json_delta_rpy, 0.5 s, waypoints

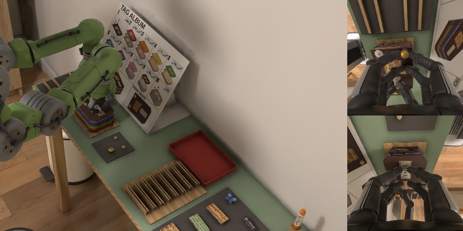R 495 127 81, -2 26 -97, -100 -7 0, 8, tips 19 -12 146, 18 12 146, -18 12 147, -18 -12 147. L 518 206 75, -1 -1 -100, 100 -2 -1, 13, tips 18 14 146, 18 -15 146, -18 -6 146, -18 6 146. Base. Camera -11 -1001 1239, 43 58 -70, 84 -53 8

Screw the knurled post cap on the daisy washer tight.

{"right": {"position": {"x": -1.3, "y": -1.0, "z": -4.1}, "rotation": {"roll": 0.1, "pitch": 0.1, "yaw": 0.0}, "grip": 0.11, "thumb": {"thumb_x": 0.0, "thumb_y": 0.2, "thumb_z": -0.1}, "index": {"index_x": 0.0, "index_y": 6.3, "index_z": 3.1}, "middle": {"middle_x": 0.0, "middle_y": 0.3, "middle_z": 0.1}, "ring": {"ring_x": 0.0, "ring_y": -0.1, "ring_z": 0.0}}, "left": {"position": {"x": -5.9, "y": 1.9, "z": -0.4}, "rotation": {"roll": 0.2, "pitch": -0.3, "yaw": -19.2}, "grip": 0.00, "thumb": {"thumb_x": 0.0, "thumb_y": -26.0, "thumb_z": -14.0}, "index": {"index_x": 0.0, "index_y": 35.1, "index_z": -20.4}, "middle": {"middle_x": 0.0, "middle_y": 33.0, "middle_z": -23.0}, "ring": {"ring_x": 0.0, "ring_y": -33.0, "ring_z": -23.0}}, "base": {"forward": -0.6, "left": 0.4, "turn_left": 0.0}}
